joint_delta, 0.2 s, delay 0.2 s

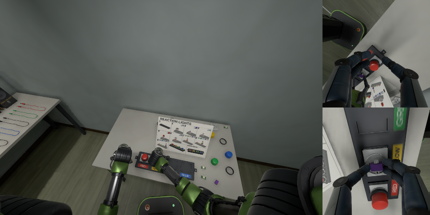R joints -41 0 77 -36 -59 -110, 415 2 49, -3 2 -100, -97 26 4, 26, tips 0 -21 144, 12 22 146, -12 22 145. L joints -10 -19 116 -23 -64 -143, 400 206 179, 0 0 -100, 92 40 0, 25, tips 0 21 145, 12 -20 147, -12 -21 147. Torso joints 841. Base. Camera 110 -4 1024, 66 -4 -75, -6 -100 0

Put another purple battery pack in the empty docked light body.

R502481597524437448506t500497501i500502501m500502501 L500500500500500500499t500500500i500500500m500500500 B500500500
